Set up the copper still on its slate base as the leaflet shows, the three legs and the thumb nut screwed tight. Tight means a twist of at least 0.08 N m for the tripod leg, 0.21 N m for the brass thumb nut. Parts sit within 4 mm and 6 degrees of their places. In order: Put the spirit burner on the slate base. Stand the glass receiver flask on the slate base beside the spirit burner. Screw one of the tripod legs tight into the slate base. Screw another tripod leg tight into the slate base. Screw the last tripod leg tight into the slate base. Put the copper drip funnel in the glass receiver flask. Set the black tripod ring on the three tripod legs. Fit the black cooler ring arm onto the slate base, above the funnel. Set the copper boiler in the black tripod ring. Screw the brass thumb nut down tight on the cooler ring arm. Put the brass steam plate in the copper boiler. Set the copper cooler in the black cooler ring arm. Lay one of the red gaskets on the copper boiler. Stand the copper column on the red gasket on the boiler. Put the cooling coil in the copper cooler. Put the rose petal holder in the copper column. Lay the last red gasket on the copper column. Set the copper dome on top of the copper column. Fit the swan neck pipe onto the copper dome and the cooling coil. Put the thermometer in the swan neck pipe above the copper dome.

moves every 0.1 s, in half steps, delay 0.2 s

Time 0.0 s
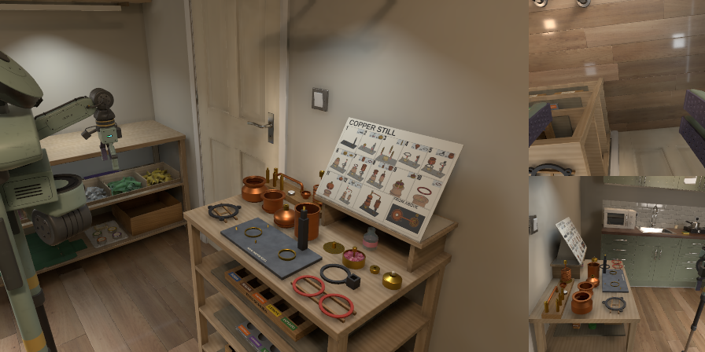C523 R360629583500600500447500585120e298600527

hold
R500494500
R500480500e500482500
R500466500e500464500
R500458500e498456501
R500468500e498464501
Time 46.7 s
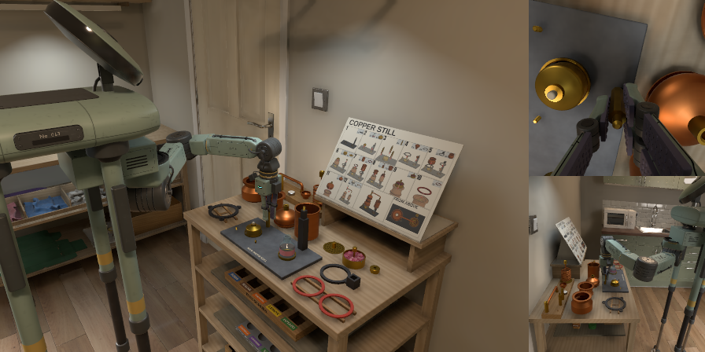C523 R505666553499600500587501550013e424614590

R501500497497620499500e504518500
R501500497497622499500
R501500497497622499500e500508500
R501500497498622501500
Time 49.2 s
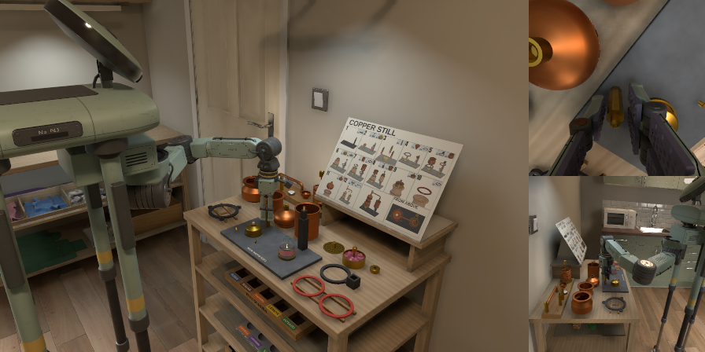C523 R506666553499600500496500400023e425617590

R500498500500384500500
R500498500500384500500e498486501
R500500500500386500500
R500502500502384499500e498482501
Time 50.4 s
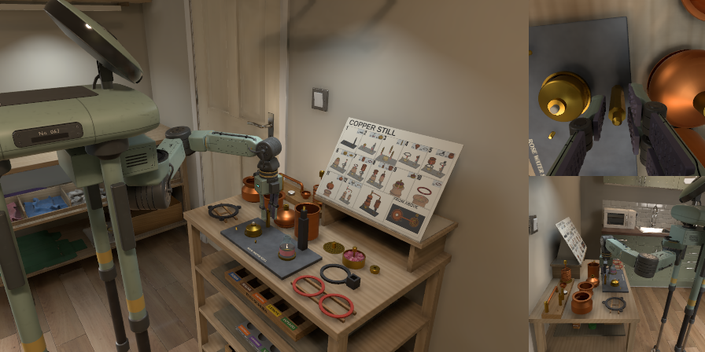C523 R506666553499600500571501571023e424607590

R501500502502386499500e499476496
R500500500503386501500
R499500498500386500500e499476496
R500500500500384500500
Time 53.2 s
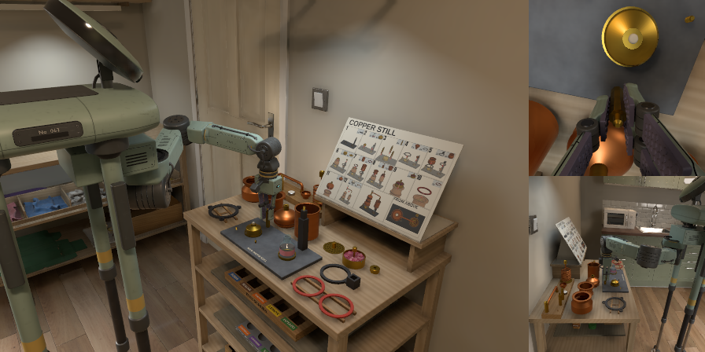C523 R505666553499600500438500578013e423600588

R500500500499616498500e501522504
R500500500499614498500
R502500499498616501500e501520504
R502500499498616501500
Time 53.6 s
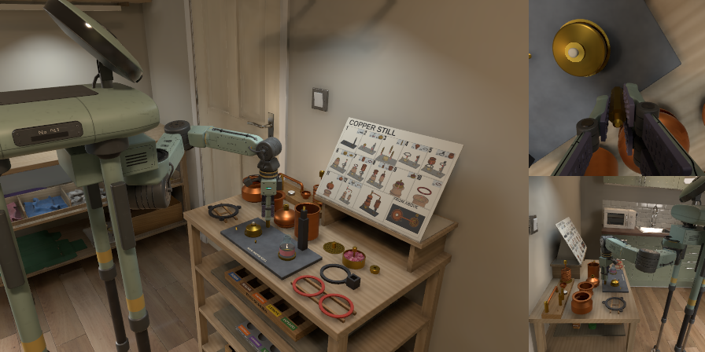C523 R505666553499600500518500598013e423605589

R502500499497614499500e501518502
R502500499497616499500
R501500497497616499500
R501500497497616499500e503516501
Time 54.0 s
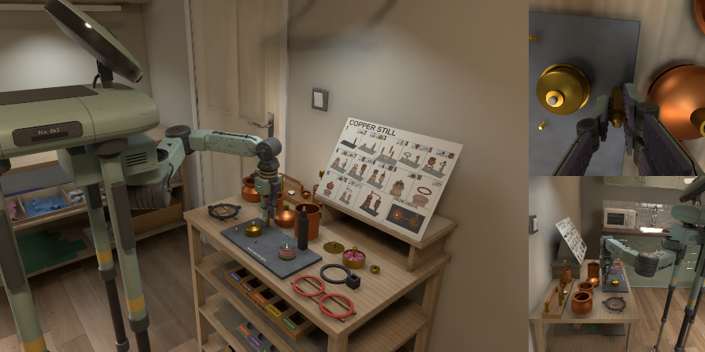C523 R505666553499600500586501552013e424609590

R501500497497618499500
R501500497497618499500e503514501
R501500497498614501500
R501500497498614501500e503514501
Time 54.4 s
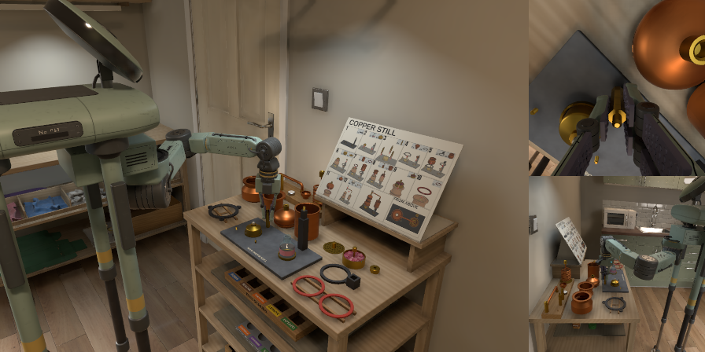C523 R505666553499600500595501469013e424613590

R501500497497616499500
R501500497497616499500e501512502
R501500497498616501500
R501500497498606501500
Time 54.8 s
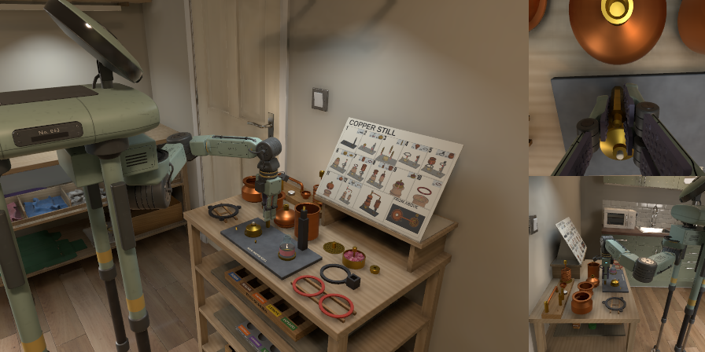C523 R505666553499600500541501409013e425616590

R501500497498582501500e500508500
R501500497498552501500
R499500498498524501500
hold
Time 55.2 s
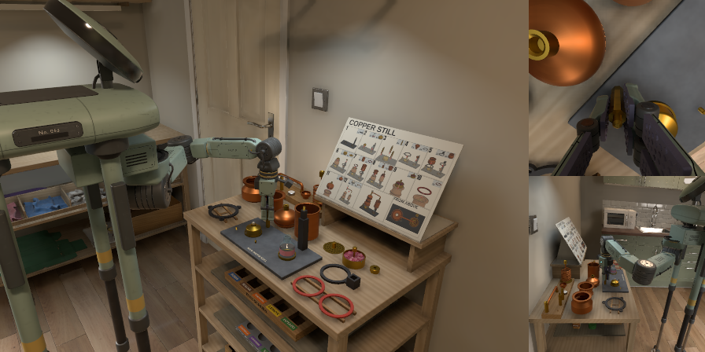C523 R506666553499600501474500404013e425618590

hold
hold
R499504498498500501514
R499504498498500501510
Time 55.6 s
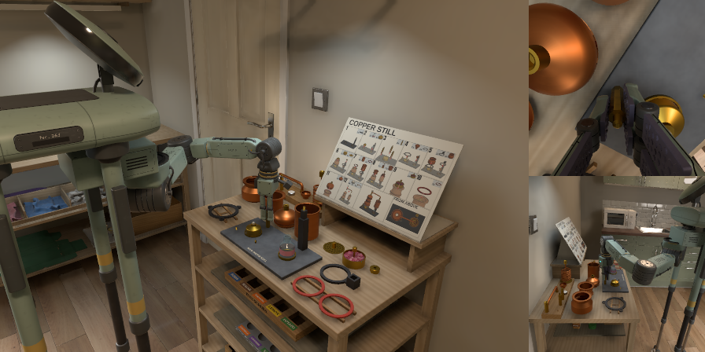C523 R506666553499600501468500405013e425618590

hold
hold
R500500500500486500500
R500500500500464500500
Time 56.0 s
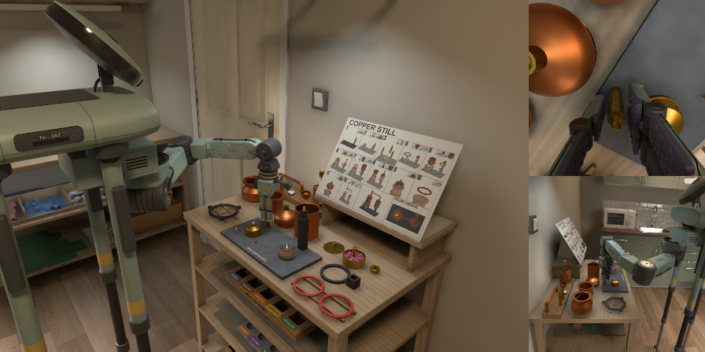C523 R505666553499600500468499405023e425618590

R500500500502434499500e497488499
R500500500502406499500
R500500500500390500500
R502498499500384500500e500484500
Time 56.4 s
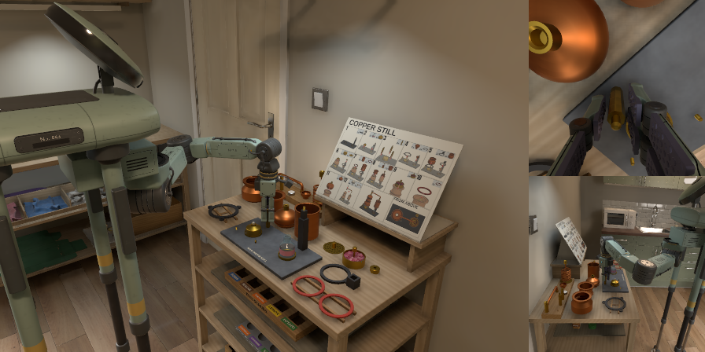C523 R505667553499600500512500401023e425617590

R500500500500382500500
R500500500502380499500e499478498
R500504500502384499500
R500498500502384499500e495474498
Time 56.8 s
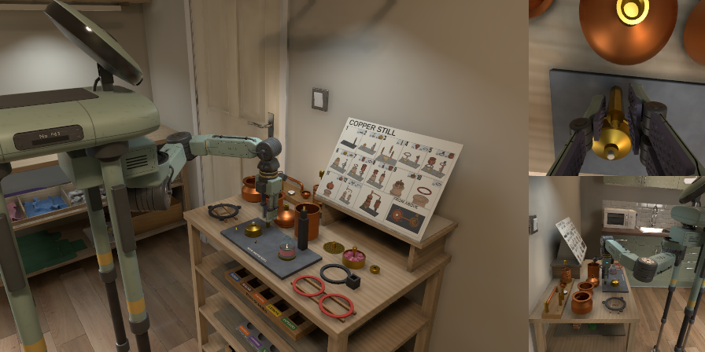C523 R505666553499600500583501444023e424613590

R500498500500384500500
R500500500500384500500e497476497
R500500500500384500500
R500500500501382502500e499478498
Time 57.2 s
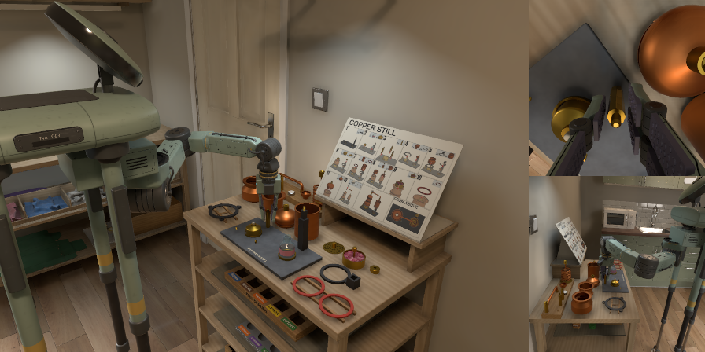C523 R506666553499600500597501526023e424609590

R500500500501380502500
R500500500502382499500e498470494
R500500500502384499500
R498498501500382500500e495470493
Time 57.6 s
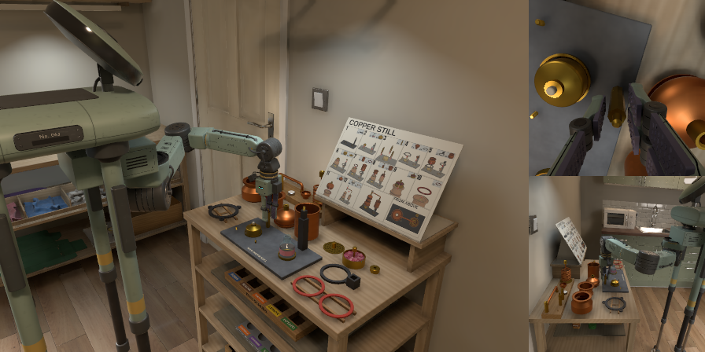C523 R506666553499600500534500594023e423604589

R500500500500384500500
R500500500502382499500e497468492
R500500500502382499500
R500500500500380500500e499470492
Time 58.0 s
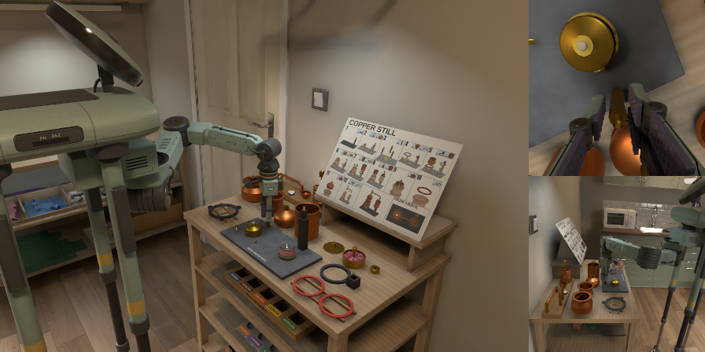C523 R506666553499600500462499592023e423598587

R500500500500396500500
R500500500500420500500
R500500500500448500486e498500501
hold
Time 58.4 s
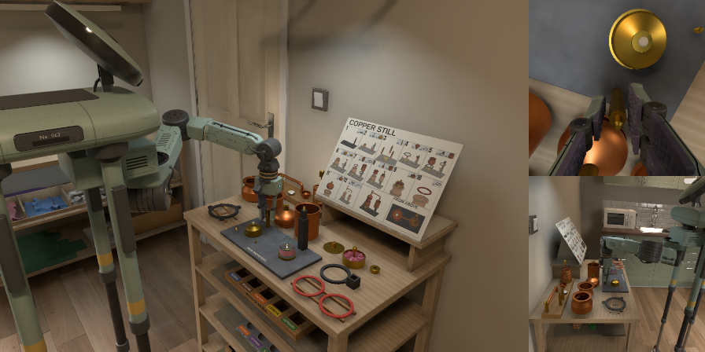C523 R505666553499600500409499541023e423593586

hold
R500500500500500500500
hold
hold
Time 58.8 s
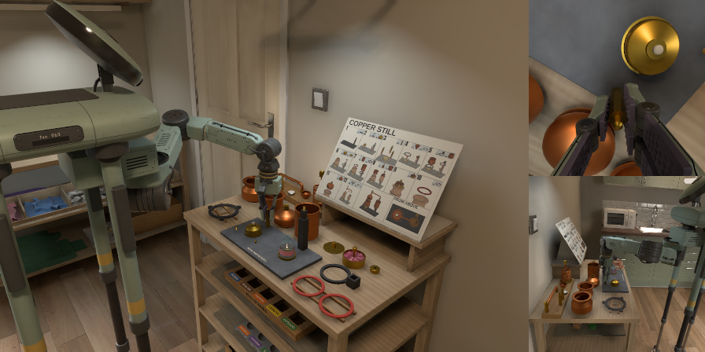C523 R505666553499600500405499531014e423593586

R500498500500514500495
R499498498500536500500
R499498498500566500500
R500498500500592500500e500524506
